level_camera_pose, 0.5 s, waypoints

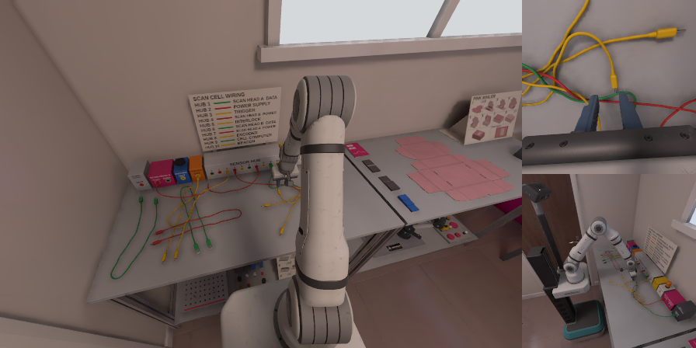R 101 662 611, -4 98 21, -98 0 -18, 28. Base. Camera 727, 0 70 72, 100 0 0
R525665403496598521402500482028 B500500500

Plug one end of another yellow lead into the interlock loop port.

R524668400
